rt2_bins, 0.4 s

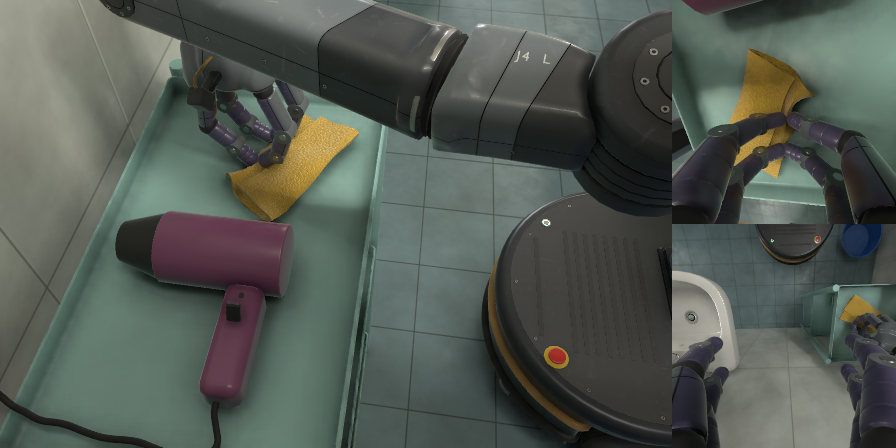R 679 -91 1123, 0 0 -100, 0 100 0, 151, tips 22 -87 176, 22 87 176, -22 87 176, -22 -87 176. L 702 205 824, -18 3 -98, 97 -14 -18, 0, tips 22 12 174, 22 -7 172, -22 -5 171, -22 8 172. Camera 538 698 1356, 9 -58 -81, -99 -15 -1

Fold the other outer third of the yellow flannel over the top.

0 128 128 128 128 128 128 0 128 128 128 128 128 128 128 128 128 128 128 128 128 128 128 128 128 128 255 128 128 128 128 128 128 128 128 128 128 128 128
